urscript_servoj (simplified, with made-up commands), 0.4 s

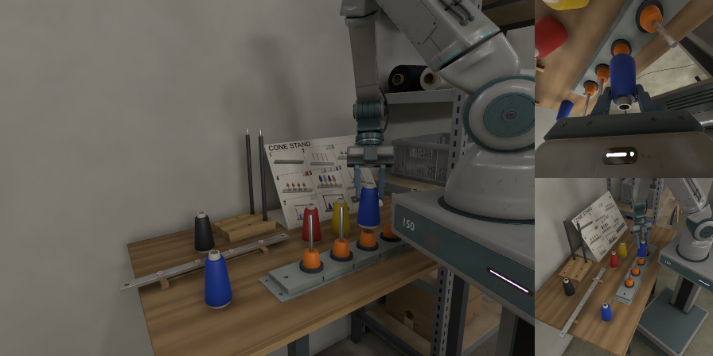R joints 41 32 -45 139 46 51 -9, 152 -246 166, 17 36 -92, -89 45 0, 43. Torso joints 613. Base. Camera 534 409 392, -18 -96 -23, -98 20 -5
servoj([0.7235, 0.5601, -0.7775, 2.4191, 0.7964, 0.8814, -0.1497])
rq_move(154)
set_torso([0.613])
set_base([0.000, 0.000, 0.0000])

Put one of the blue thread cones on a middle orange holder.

servoj([0.8161, 0.6823, -0.6638, 2.4163, 0.9407, 0.8035, -0.2817])
rq_move(177)
